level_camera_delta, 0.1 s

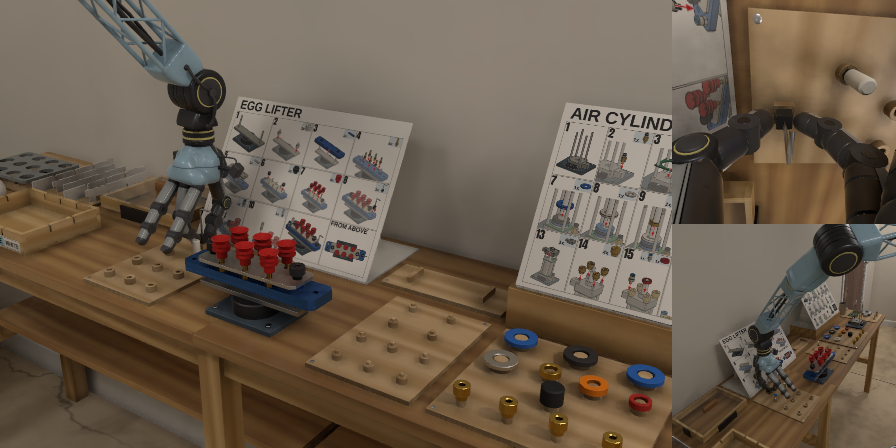R -266 559 1399, -3 100 -4, -57 -5 -82, 18, tips 0 -22 176, 30 120 161, 0 19 178, -30 125 157. Base. Camera 1381, 0 36 93, 100 1 0

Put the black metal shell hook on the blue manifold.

R500500500500500500492t500505500i500504496m500496500r500500501 B500500500
